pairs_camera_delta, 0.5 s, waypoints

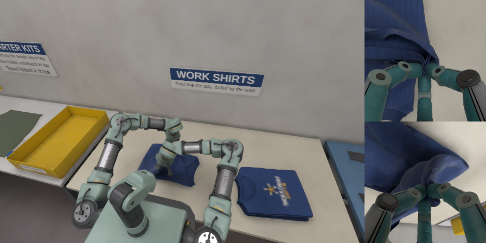R -118 242 1066, -25 48 84, -95 -26 -14, 3, tips 0 -7 148, 9 6 148, -10 5 147. L -68 116 1207, -11 40 91, -25 -90 37, 3, tips 0 8 146, 9 -7 145, -7 -5 148. Base. Camera 1045, -4 -75 -66

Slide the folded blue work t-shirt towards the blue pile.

R: position x=+105 y=+78 z=+25 rotation rx=+0.7 ry=-8.6 rz=+6.3 grip=+11 thumb thumb_x=+0 thumb_y=+21 thumb_z=-13 index index_x=-24 index_y=-15 index_z=-17 middle middle_x=+22 middle_y=-11 middle_z=-14 | L: position x=+105 y=+77 z=+24 rotation rx=+1.1 ry=-8.1 rz=+5.7 grip=+4 thumb thumb_x=+0 thumb_y=-17 thumb_z=-9 index index_x=-17 index_y=+11 index_z=-12 middle middle_x=+23 middle_y=+14 middle_z=-17 | base forward=+0 left=+0 turn_left=+0.0
